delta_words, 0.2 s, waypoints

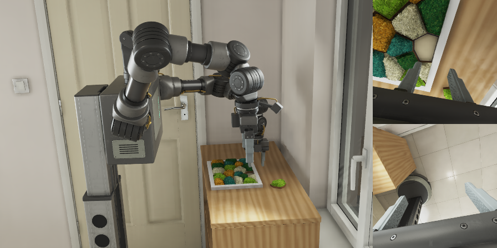R 154 462 1182, 0 100 0, -4 0 -100, 110. L 289 818 1912, -1 100 0, 100 1 6, 51. Base. Camera 895, -2 30 95, 100 5 0

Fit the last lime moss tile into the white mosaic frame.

R right 0 L right 35 up 2 near 35 ccw 25 B500500500
